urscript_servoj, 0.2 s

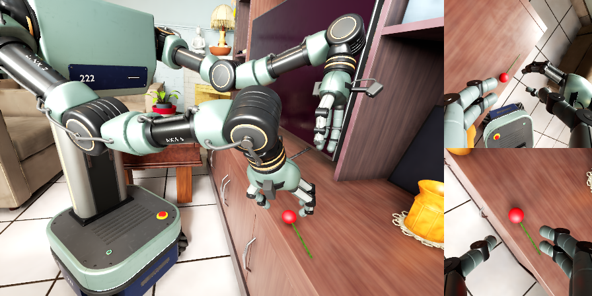R joints 48 -16 58 18 -91 -1, 663 23 84, 15 52 -84, 95 17 27, 58, tips 0 -38 146, 12 37 147, -12 37 147. L joints 68 -2 45 26 -107 94, 697 118 208, 6 -44 -90, -14 -89 43, 55, tips 0 37 145, 12 -36 146, -12 -36 146. Torso joints 387. Camera 740 -346 346, -50 78 -37, 83 56 5
servoj([0.8304, -0.2740, 1.0040, 0.3200, -1.5825, -0.0179]) # right
rq_move(138) # right
set_thumb([0.000, -0.038, 0.146]) # right
set_index([0.012, 0.037, 0.147]) # right
set_middle([-0.012, 0.037, 0.147]) # right
servoj([1.1917, -0.0302, 0.7932, 0.4624, -1.8679, 1.6335]) # left
rq_move(143) # left
set_thumb([0.000, 0.037, 0.145]) # left
set_index([0.012, -0.036, 0.146]) # left
set_middle([-0.012, -0.036, 0.146]) # left
set_torso([0.387])

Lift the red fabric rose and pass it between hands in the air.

servoj([0.8725, -0.3079, 0.8832, 0.2992, -1.4924, -0.0140]) # right
rq_move(137) # right
servoj([1.1742, 0.0229, 0.8182, 0.6068, -1.8464, 1.7426]) # left
set_thumb([0.000, 0.036, 0.145]) # left
set_middle([-0.012, -0.035, 0.146]) # left
